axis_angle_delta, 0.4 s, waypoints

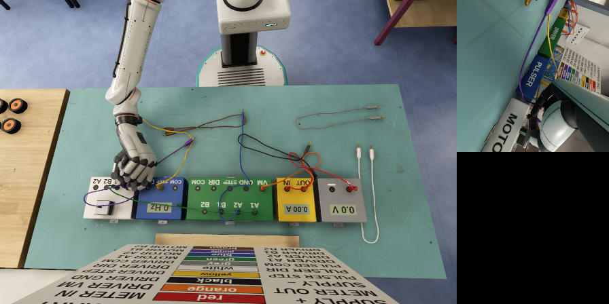R 835 -440 70, 81 -53 -26, 55 84 -1, 0, tips 23 54 154, 26 78 157, 10 64 89, -15 61 79, -32 59 72. Base. Camera 983 -98 774, -32 -2 -95, 7 100 -5

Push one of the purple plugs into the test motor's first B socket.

position: 0.1 0.0 0.1; rotation: 0.23 0.68 -0.69 0.1; thumb: 0.2 0.6 -0.2; index: 0.1 -0.6 -0.3; middle: 0.0 0.0 0.1; ring: 0.0 0.1 0.0; little: 0.1 0.0 0.1
base: 0.0 0.0 0.0
